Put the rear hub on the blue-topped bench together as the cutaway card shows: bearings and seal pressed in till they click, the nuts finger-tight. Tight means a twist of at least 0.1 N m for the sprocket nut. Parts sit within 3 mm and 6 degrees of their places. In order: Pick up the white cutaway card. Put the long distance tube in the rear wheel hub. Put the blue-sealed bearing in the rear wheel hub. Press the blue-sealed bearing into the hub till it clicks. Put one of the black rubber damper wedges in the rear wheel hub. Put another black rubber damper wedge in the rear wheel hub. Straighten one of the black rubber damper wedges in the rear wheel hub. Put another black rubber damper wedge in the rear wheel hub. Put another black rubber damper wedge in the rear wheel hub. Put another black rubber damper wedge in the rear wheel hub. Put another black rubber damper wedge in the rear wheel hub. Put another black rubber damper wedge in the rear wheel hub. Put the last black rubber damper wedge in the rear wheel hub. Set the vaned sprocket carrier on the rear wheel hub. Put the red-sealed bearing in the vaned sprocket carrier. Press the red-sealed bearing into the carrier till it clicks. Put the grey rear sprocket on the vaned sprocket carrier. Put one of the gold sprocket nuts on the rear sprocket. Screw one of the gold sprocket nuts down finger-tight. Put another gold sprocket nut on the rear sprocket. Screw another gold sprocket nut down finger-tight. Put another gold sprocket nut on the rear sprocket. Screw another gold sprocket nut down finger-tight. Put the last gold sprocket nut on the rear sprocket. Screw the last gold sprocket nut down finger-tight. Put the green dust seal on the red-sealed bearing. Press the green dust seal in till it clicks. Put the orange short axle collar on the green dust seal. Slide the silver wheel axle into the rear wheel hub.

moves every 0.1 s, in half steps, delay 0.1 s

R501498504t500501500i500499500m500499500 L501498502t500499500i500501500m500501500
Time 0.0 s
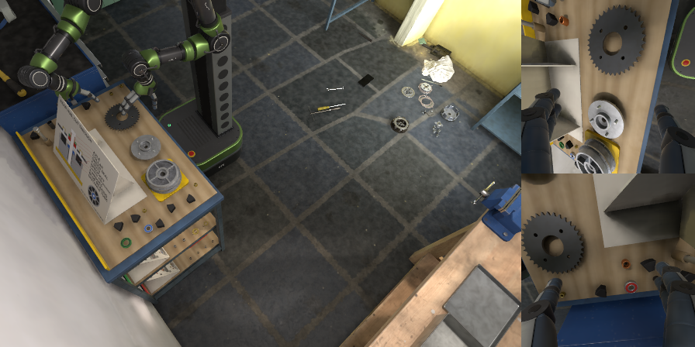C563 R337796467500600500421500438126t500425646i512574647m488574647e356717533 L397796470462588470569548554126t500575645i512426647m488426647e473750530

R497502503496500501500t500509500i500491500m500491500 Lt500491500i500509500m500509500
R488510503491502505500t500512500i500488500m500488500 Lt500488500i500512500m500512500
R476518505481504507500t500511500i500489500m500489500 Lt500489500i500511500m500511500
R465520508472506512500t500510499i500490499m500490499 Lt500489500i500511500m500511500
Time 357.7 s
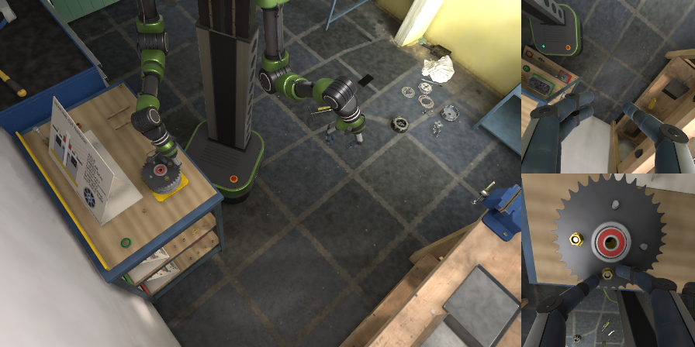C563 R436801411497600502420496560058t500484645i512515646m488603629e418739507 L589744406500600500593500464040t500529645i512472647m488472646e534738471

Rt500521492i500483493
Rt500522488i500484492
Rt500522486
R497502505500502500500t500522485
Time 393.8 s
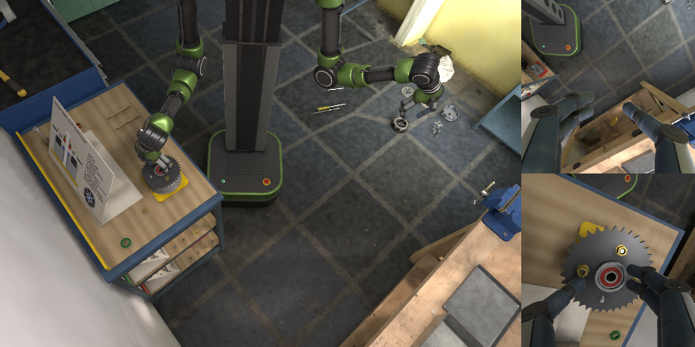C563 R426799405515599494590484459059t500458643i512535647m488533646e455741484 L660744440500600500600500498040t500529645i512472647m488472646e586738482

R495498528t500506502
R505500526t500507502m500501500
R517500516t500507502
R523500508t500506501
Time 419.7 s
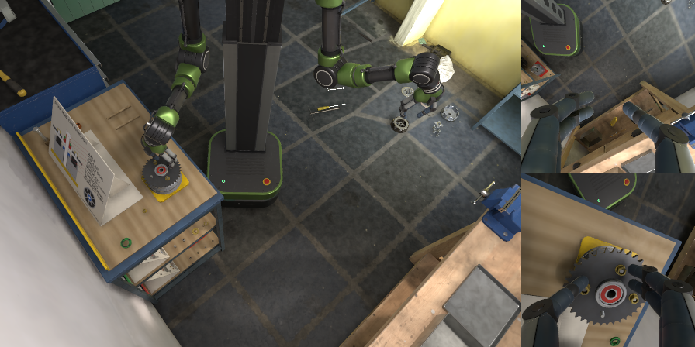C563 R428799411515599493590483459054t500464646i512536647m488536646e457741490 L660744440500600500600500498040t500529645i512472647m488472646e586738482

R496500447t500499500
R518500460
R516500489
R505500517
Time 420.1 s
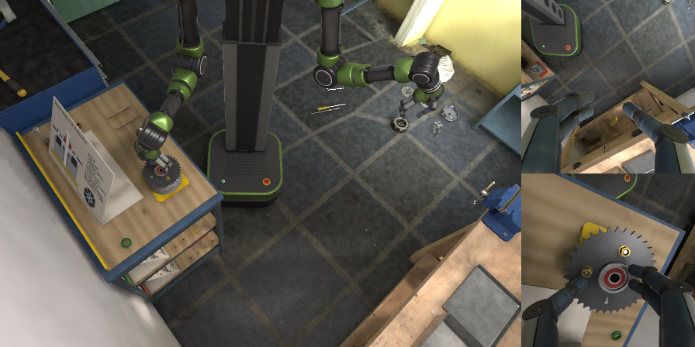C563 R426799404515599493590484459056t500463646i512536647m488536646e455741484 L660744440500600500600500498040t500529645i512472647m488472646e586738482

R497498528
R499498532
R506500529
R517502522
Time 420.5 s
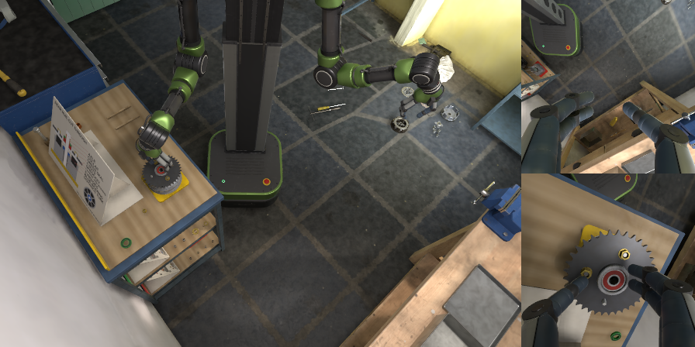C563 R426799407515599493590483459057t500461646i512536647m488536646e456741488 L660744440500600500600500498040t500529645i512472647m488472646e586738482

R525500514
R524500512
R512500513t500503499
R477500508
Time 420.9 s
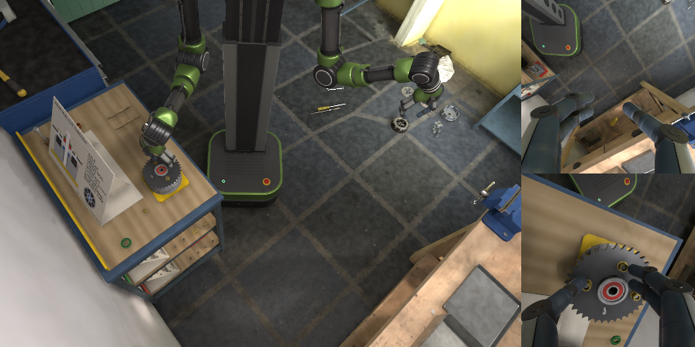C563 R429799410515599493590484459057t500461646i512536647m488536646e457741490 L660744440500600500600500498040t500529645i512472647m488472646e586738482

R448500498t500501500
R460500470
R496500447
R518500460t500499500
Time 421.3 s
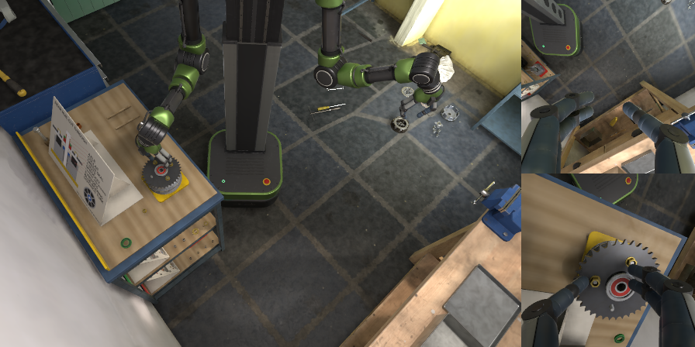C563 R424799408516599493589483459055t500464645i512536647m488536646e456741486 L660744440500600500600500498040t500529645i512472647m488472646e586738482

R516498489
R505498517
R497498528
R498498530
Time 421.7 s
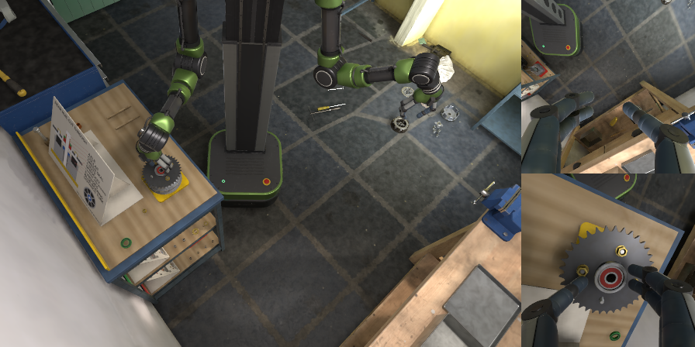C563 R426799405515599493590483459056t500463645i512536647m488536646e456741486 L660744440500600500600500498040t500529645i512472647m488472646e586738482

R507502531
R517502524t500502500
R527502515
R527502513t500505500
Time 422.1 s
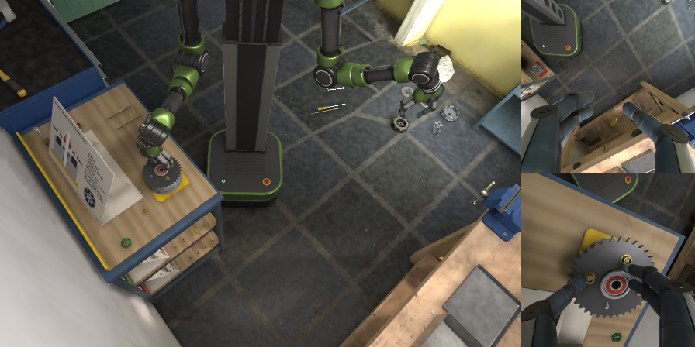C563 R426799409515599493590483459059t500460645i512536647m488536646e457741489 L660744440500600500600500498040t500529645i512472647m488472646e586738482

R516500514t500506500
R478500510
R445498503t500501500
R444500499t500499500
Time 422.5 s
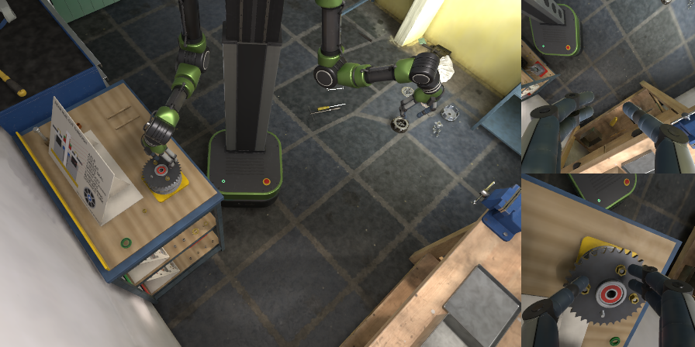C563 R429799411515599493590483459054t500464646i512536647m488536646e457741491 L660744440500600500600500498040t500529645i512472647m488472646e586738482

hold
hold
hold
hold
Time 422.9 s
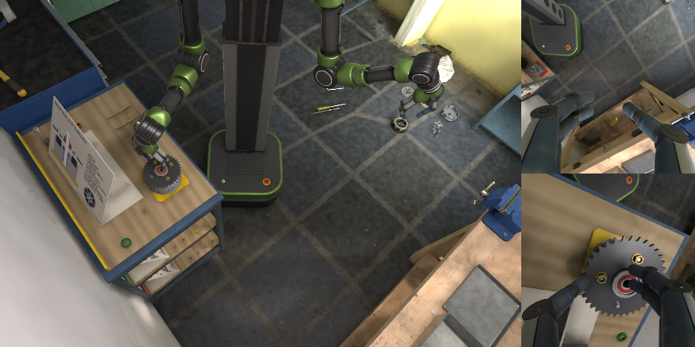C563 R422799410515599493589483459055t500464645i512536647m488536646e456741489 L660744440500600500600500498040t500529645i512472647m488472646e586738482

hold
hold
hold
hold
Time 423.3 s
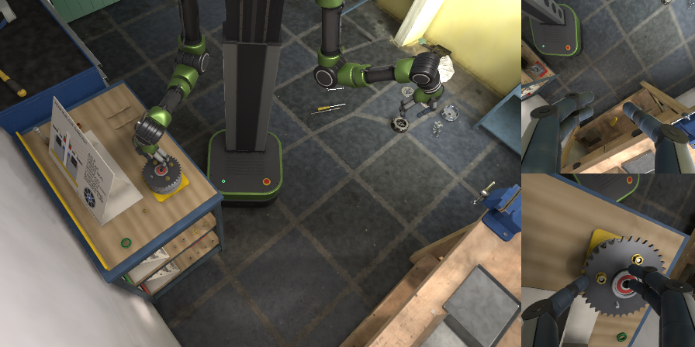C563 R422799411515599493590483459055t500463645i512536647m488536646e456741489 L660744440500600500600500498040t500529645i512472647m488472646e586738482

Rt500516500i500487500m500518500
Rm500515501
Ri500487500m500519499
Ri500492500m500519497
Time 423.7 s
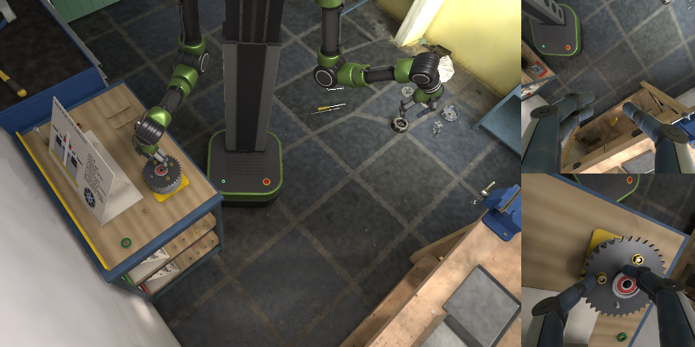C563 R422799411515599493590483459044t500476646i512526647m488549647e456741489 L660744440500600500600500498040t500529645i512472647m488472646e586738482

Rt500503500m500519497
Rt500504499m500519495
Rt500505499m500518494
Rt500506499m500515495
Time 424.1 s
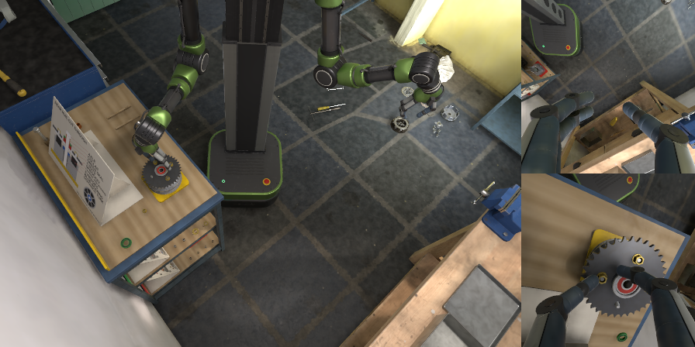C563 R422799411515599493590483459049t500479646i512520647m488571643e456741489 L660744440500600500600500498040t500529645i512472647m488472646e586738482

Rm500511496
Rt500505499m500508498
Rt500503499m500507498
Rt500501499m500507498
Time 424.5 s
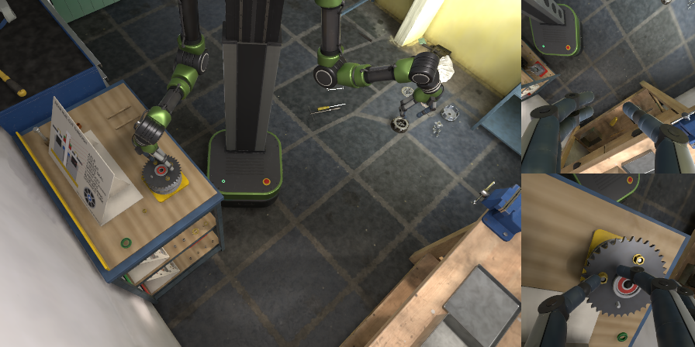C563 R422799411515599493590483459054t500481646i512520647m488585639e456741489 L660744440500600500600500498040t500529645i512472647m488472646e586738482

Rt500500499m500507497
R500500500500498500500t500498499m500508496
R500496500500492500500t500498499m500508495
R500492500501482502500t500498500m500507495
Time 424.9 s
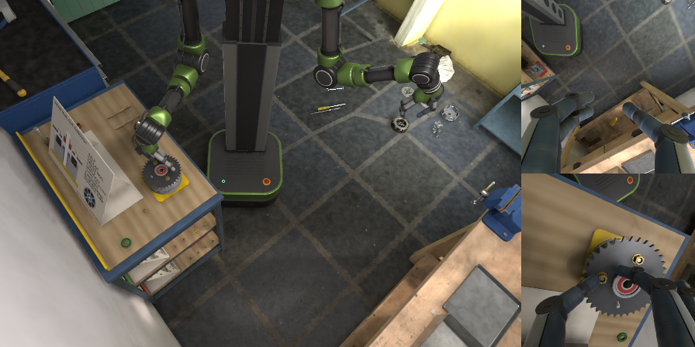C563 R422799411515599494590484460062t500479645i512520647m488596634e456741489 L660744440500600500600500498040t500529645i512472647m488472646e586738482

R500492500499466504500t500499501m500507495
R499492502499452504500m500506496
R499494502500438506500t500501501
R498494501500430508500
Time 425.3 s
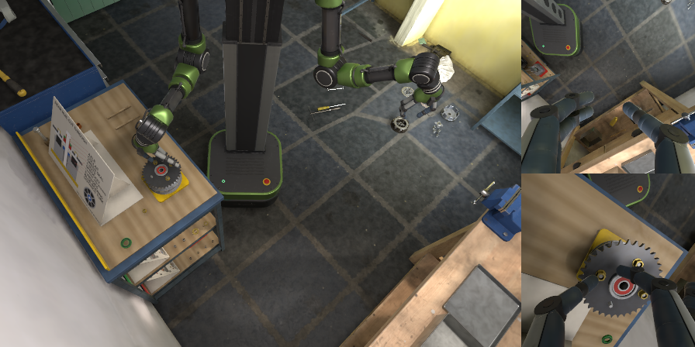C563 R422798410514599497597485480067t500478645i512520647m488604628e457741491 L660744440500600500600500498040t500529645i512472647m488472646e586738482

R498496501500426508500
R498496499498426509500t500501500m500501499
R498496499498426507500
R498496499496426507500
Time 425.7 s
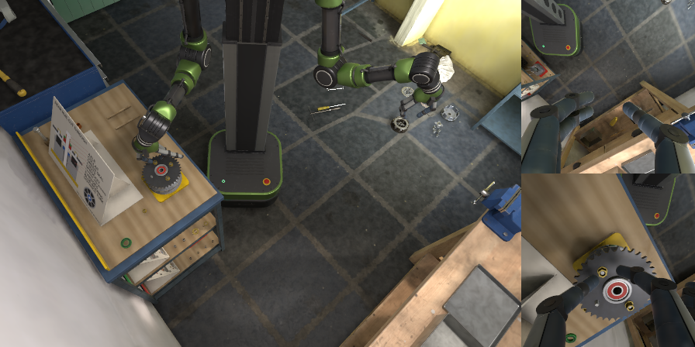C563 R422797410509600503596490524065t500479646i512520647m488602629e458741495 L660744440500600500600500498040t500529645i512472647m488472646e586738482

R496496499496430507500
R496498501495438505500
R498500501495454504500
R499504502497468503500
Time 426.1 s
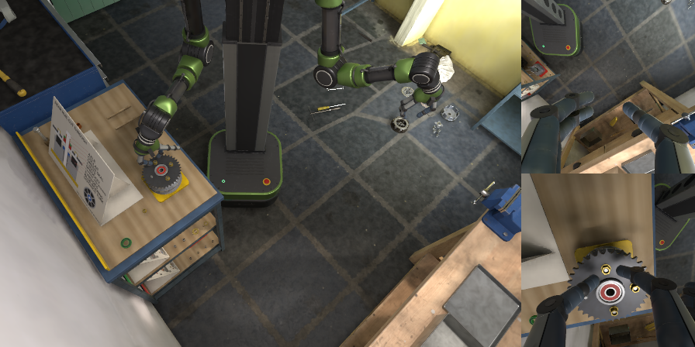C563 R421797410504600503577495564065t500479646i512520647m488602629e460740501 L660744440500600500600500498040t500529645i512472647m488472646e586738482

R499506502
R499508502498492501500
R499512502
R499514502
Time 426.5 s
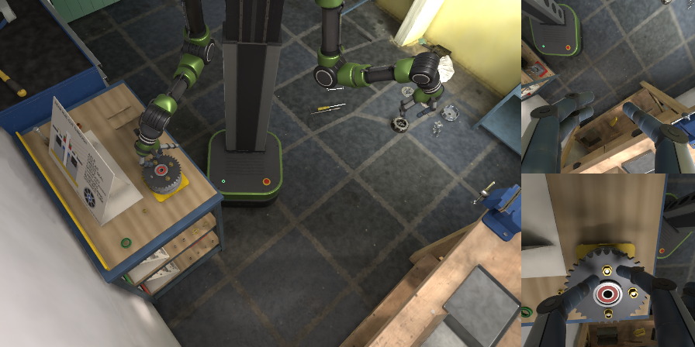C563 R421798410503600503571496570065t500479646i512520647m488602629e461740502 L660744440500600500600500498040t500529645i512472647m488472646e586738482

R499514502
R499512502
hold
hold
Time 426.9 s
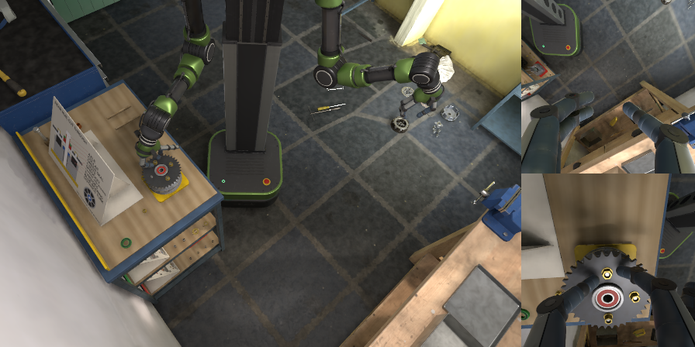C563 R421800410503600502571496570065t500479646i512520647m488602629e461740502 L660744440500600500600500498040t500529645i512472647m488472646e586738482

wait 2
Rt500509500i500492500
Rt500520494i500483493
Rt500521492i500483493
Rt500522489i500483492
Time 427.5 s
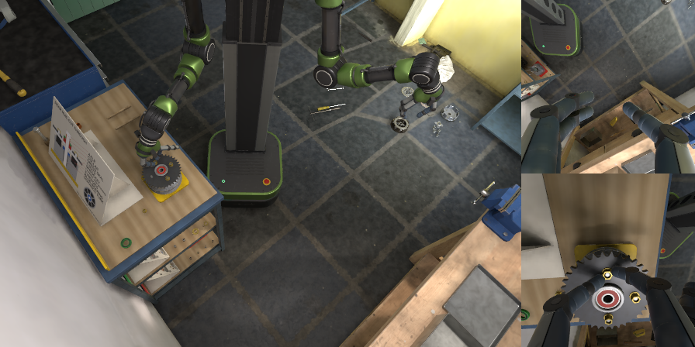C563 R421800410503600502571497570047t500492643i512510644m488602629e461740502 L660744440500600500600500498040t500529645i512472647m488472646e586738482

Rt500522486i500484492
Rt500522485
hold
Ri500482491
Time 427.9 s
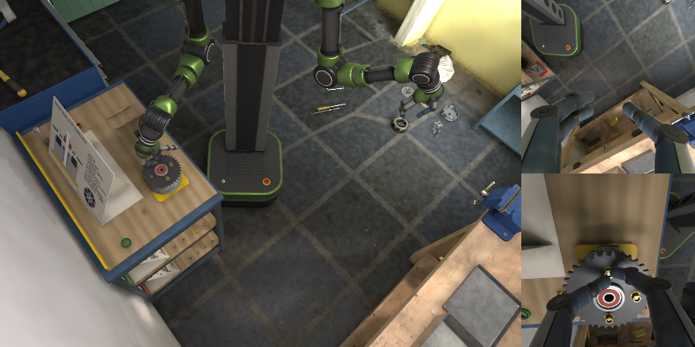C563 R421800409503600502571497570045t500495641i512511644m488602629e461740502 L660744440500600500600500498040t500529645i512472647m488472646e586738482

hold
Rt500520487
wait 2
R501504504500514500500
R501504504500528500500
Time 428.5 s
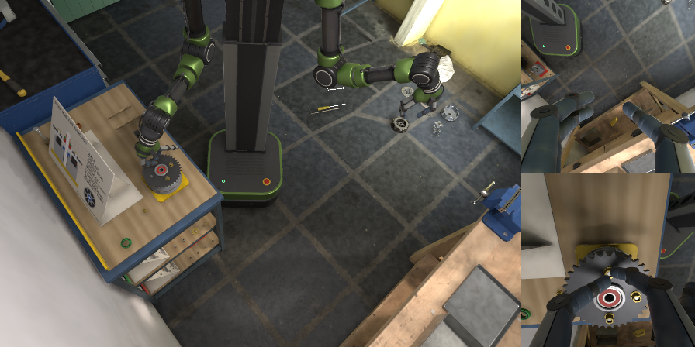C563 R421800409503600502573497569045t500495641i512512644m488602629e461740502 L660744440500600500600500498040t500529645i512472647m488472646e586738482

R501504504500538500500
R501506502500540500500
R501506502500540500500
R501506504500538500500
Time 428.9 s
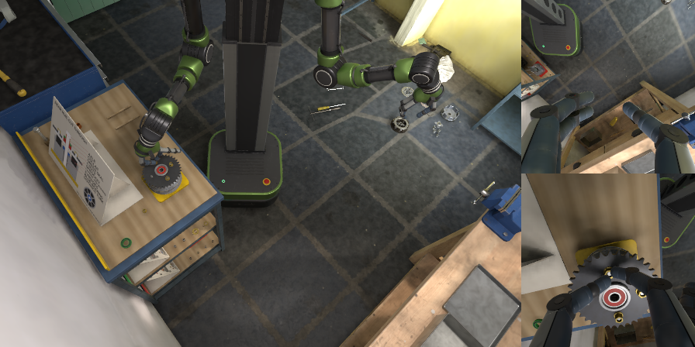C563 R420800409503600501586497550045t500496641i512512644m488602629e460741500 L660744440500600500600500498040t500529645i512472647m488472646e586738482

R501504504500528500500
hold
hold
hold
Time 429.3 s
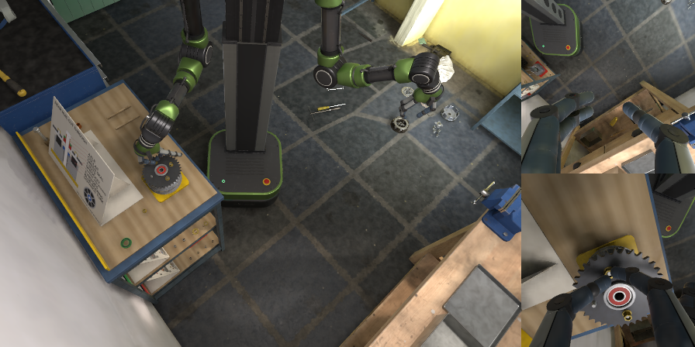C563 R420800409503600501592497540045t500495641i512512644m488602629e459741499 L660744440500600500600500498040t500529645i512472647m488472646e586738482

R503504503499514498500
R503506503499526498500
R502506501499524498500
hold
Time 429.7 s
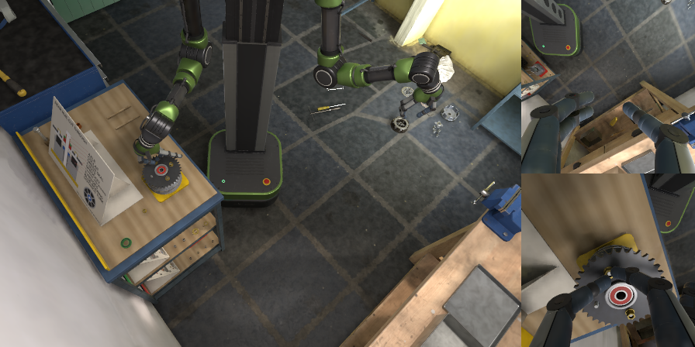C563 R420800409503600500595497530045t500496641i512512644m488602629e459741497 L660744440500600500600500498040t500529645i512472647m488472646e586738482

R503504503
hold
hold
R503504503500516500500
R503504503500526500500
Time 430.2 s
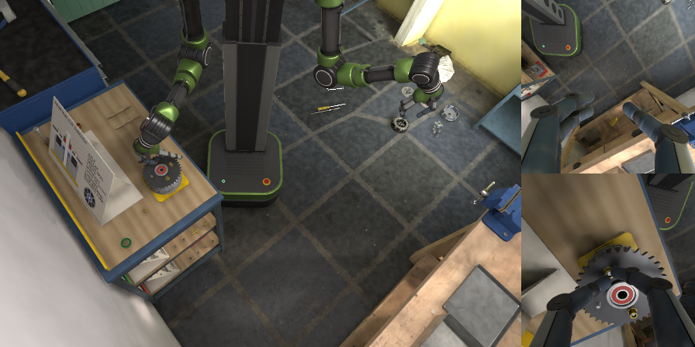C563 R420800409503600501596497529045t500496641i512512644m488602629e459741497 L660744440500600500600500498040t500529645i512472647m488472646e586738482

R502504501500524500500
hold
hold
hold
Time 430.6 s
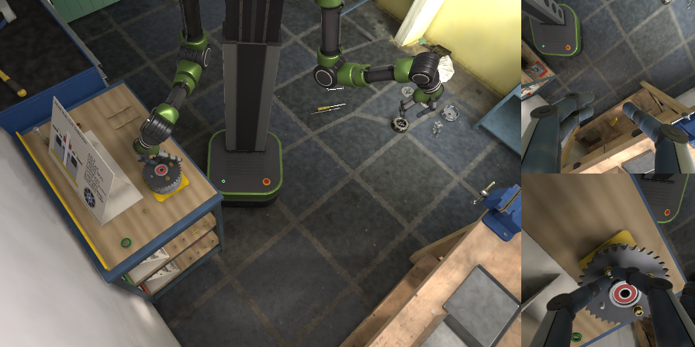C563 R420800409503600500598497517045t500496641i512512644m488602629e458741495 L660744440500600500600500498040t500529645i512472647m488472646e586738482

R503504503499516498500
R503504503499528498500
R503506503500526500500
R503506503
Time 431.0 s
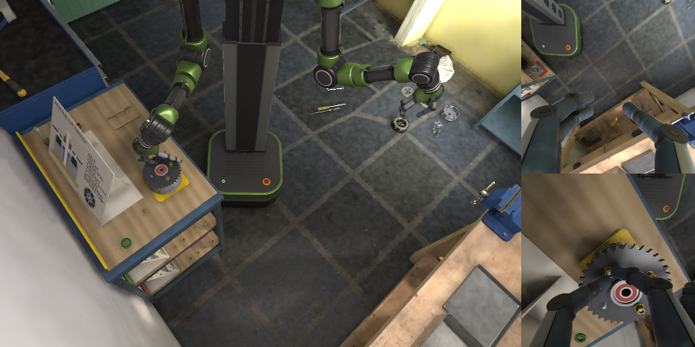C563 R420800409504600500599496510045t500496641i512512644m488602629e458741494 L660744440500600500600500498040t500529645i512472647m488472646e586738482

hold
hold
hold
Rt500500501i500501499
Rt500480505i500508498
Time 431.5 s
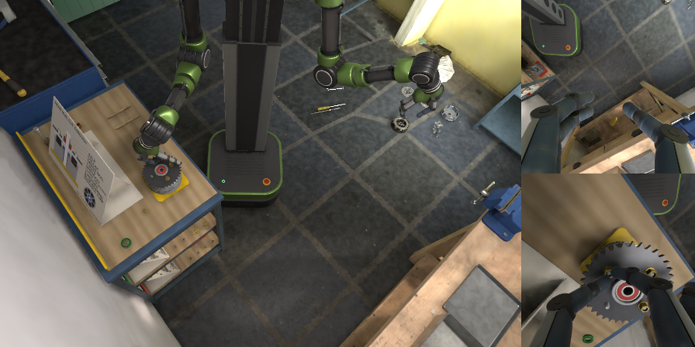C563 R420800409503600500600497504045t500495641i512512644m488602629e458741493 L660744440500600500600500498040t500529645i512472647m488472646e586738482

Rt500479505
Rt500478505i500508498
Rt500480502i500507501
Rt500481500i500504503
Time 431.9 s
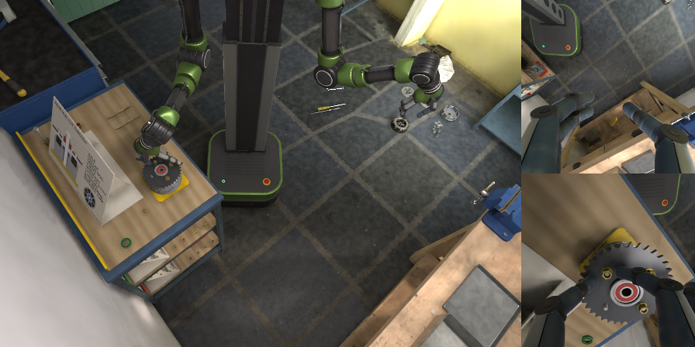C563 R420801409503600500600497504068t500475646i512519641m488602629e458741494 L660744440500600500600500498040t500529645i512472647m488472646e586738482

Rt500485499i500501503
Rt500497499i500499503
Rt500508500
Rt500515500
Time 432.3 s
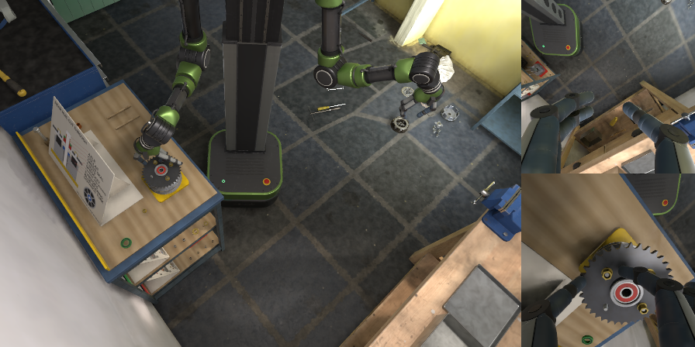C563 R420801409503600500600497504084t500461645i512522645m488602629e458741494 L660744440500600500600500498040t500529645i512472647m488472646e586738482

Rt500516500
Rt500512499
Rt500506500i500500501
Rt500500501
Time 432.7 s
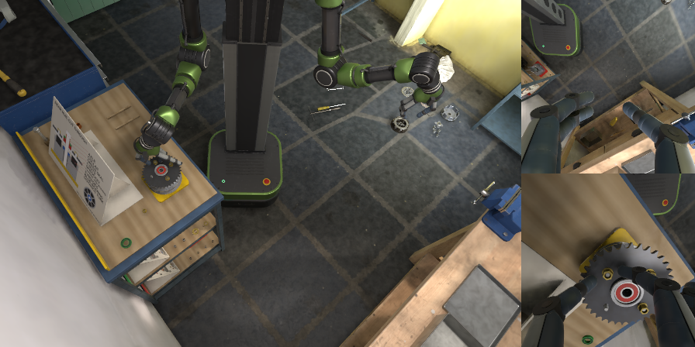C563 R420801409503600500600497504067t500478645i512522646m488602629e458741494 L660744440500600500600500498040t500529645i512472647m488472646e586738482

Rt500496500
R498498501t500495500
R498490501t500495500
R498480501499500498500t500497501
R501472502t500500501
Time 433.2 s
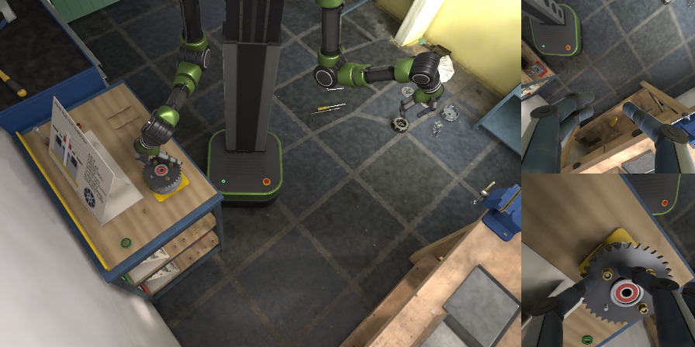C563 R420800409503600500600497504071t500474645i512522647m488602629e458741494 L660744440500600500600500498040t500529645i512472647m488472646e586738482

R501474502t500501500
Rt500502500
hold
hold
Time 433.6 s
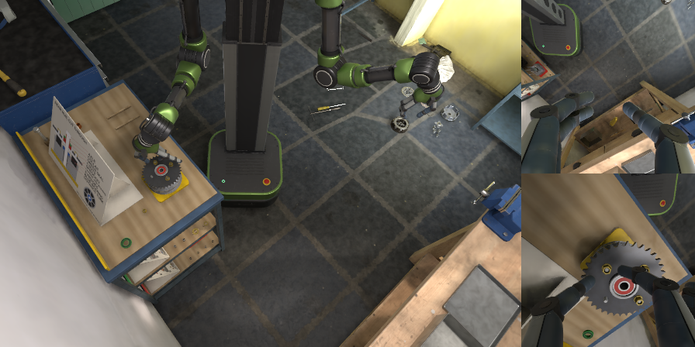C563 R421796409504600500600496504071t500474646i512522647m488602629e458741494 L660744440500600500600500498040t500529645i512472647m488472646e586738482

hold
R495492489500494500500t500499500i500503500m500464517
R492486473500488500500m500460517
R485488438500474500500i500503500m500465513
R476496407501462502500m500482503
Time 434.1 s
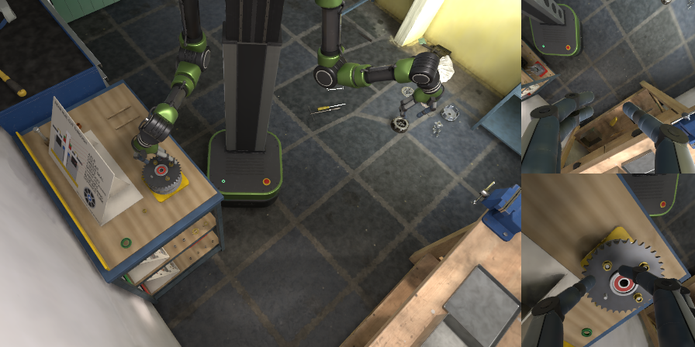C563 R420795407504600500600496507059t500474646i512523647m488577644e457741492 L660744440500600500600500498040t500529645i512472647m488472646e586738482

R470502378501448502500m500486501
R466508364499440502500m500488500
R466528364497434503500m500489500
R469550376497434503500m500489500
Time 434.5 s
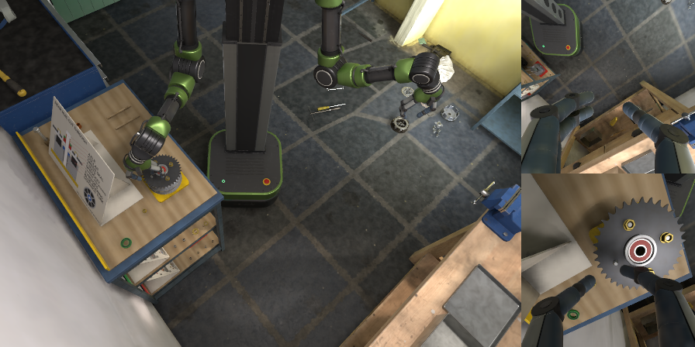C563 R416795388503600502594497535049t500473646i512525647m488555647e453739476 L660744440500600500600500498040t500529645i512472647m488472646e586738482

R478578407497440503500m500488500
R486592442497448503500m500488500
R493586475496462501500m500488500
R496566495496476501500m500488500
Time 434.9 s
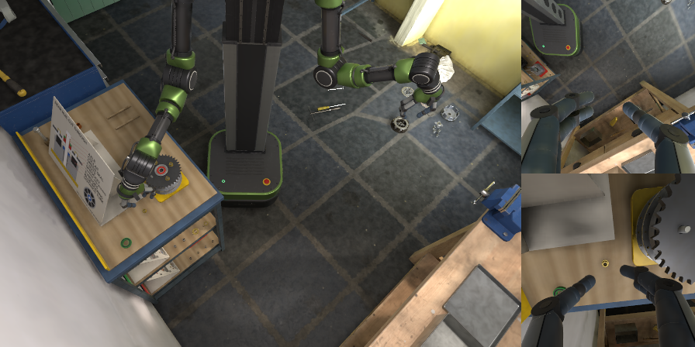C563 R411809368500600502572498569042t500473646i512525647m488540647e448735460 L660744440500600500600500498040t500529645i512472647m488472646e586738482

R499538502m500488500
Rt500502499i500499499m500500499
R501504502t500506498i500496499m500499499
Rt500500499i500501500m500495500
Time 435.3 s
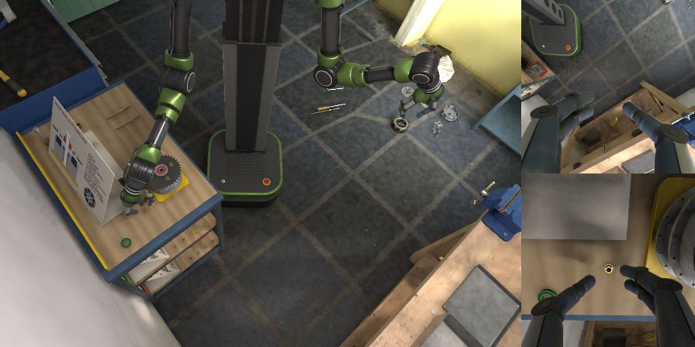C563 R411816368500600501567499574036t500474646i512525647m488530647e447734459 L660744440500600500600500498040t500529645i512472647m488472646e586738482

Rt500498500
Rt500497501
Ri500501500
R499498502
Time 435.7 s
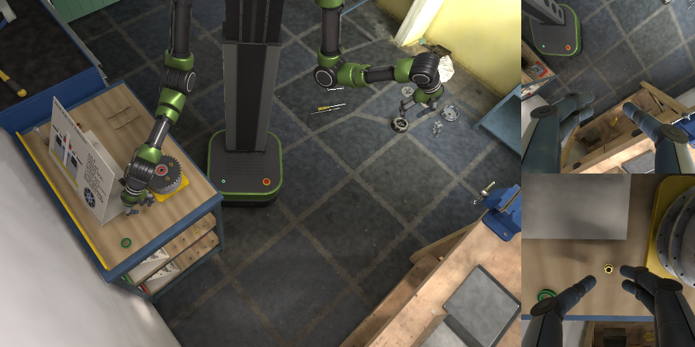C563 R411816368500600501567499574034t500474645i512525646m488526647e447734460 L660744440500600500600500498040t500529645i512472647m488472646e586738482

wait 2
R499510502498502501500t500505500i500495500m500495500
R498522501498506499500
R498530501t500505500m500495500
R496532501500504500500t500505500i500495500m500495500
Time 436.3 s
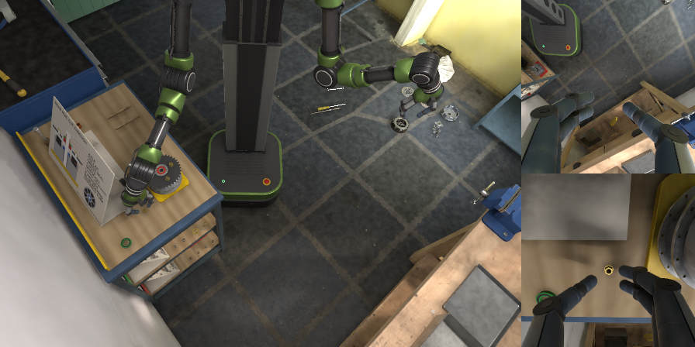C563 R411819368500600500569500573026t500478645i512521646m488521647e447734458 L660744440500600500600500498040t500529645i512472647m488472646e586738482

R497530503500502500500t500502500i500499500m500498500
R499526502t500509497i500493498m500492498
R501516502t500503499i500498499m500498499
Rt500508497i500494498m500493498
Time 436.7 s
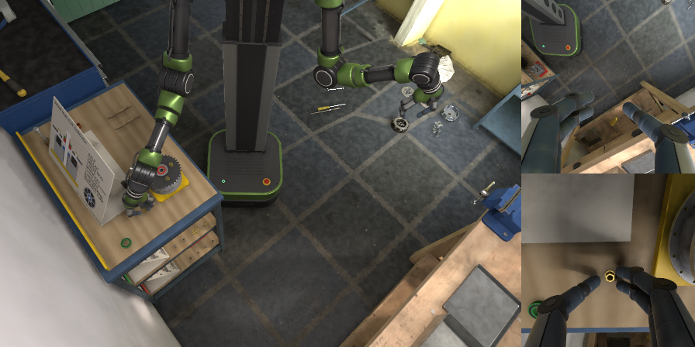C563 R410824368500600500569500572015t500484644i512517646m488516646e446733456 L660744440500600500600500498040t500529645i512472647m488472646e586738482

Rt500499501i500501501m500500501
Rt500503499i500497499m500497499
Rt500495502i500502501m500503501
Rt500500502i500499501m500498501
R499500502t500501502i500499502
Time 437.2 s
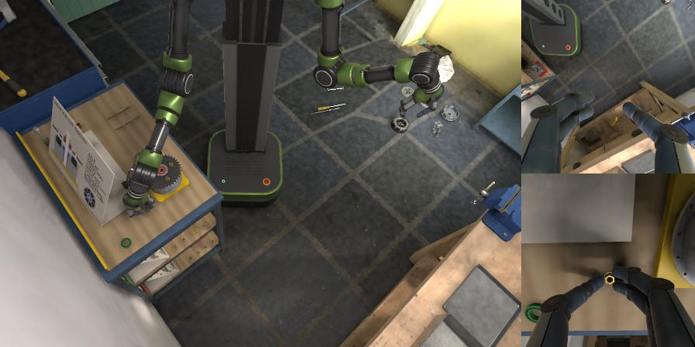C563 R411825368500600500569500572013t500485645i512515646m488514646e446733456 L660744440500600500600500498040t500529645i512472647m488472646e586738482

Ri500497501m500496501
R499502502t500505500i500496500m500495500
Rt500506500i500495500m500495500
Ri500495500m500494500
